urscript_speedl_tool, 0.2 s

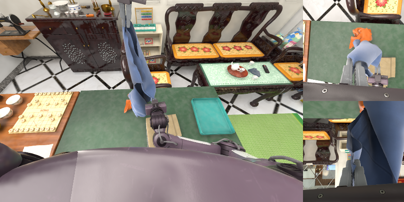R 16 535 345, -7 48 87, -99 6 -12, 3. L -84 143 400, -20 94 28, 98 19 5, 4. Base. Head 2 58. Camera 1612, 0 85 53, 100 0 0

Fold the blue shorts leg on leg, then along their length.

speedl(in_tool([-0.026, -0.086, -0.041, -0.30, 0.03, -0.24]), a=5) # right
rq_move(254) # right
speedl(in_tool([-0.007, -0.034, 0.008, -0.10, 0.08, 0.45]), a=5) # left
rq_move(241) # left
set_base([0.000, 0.000, 0.00])
set_head([0.00, 0.00])
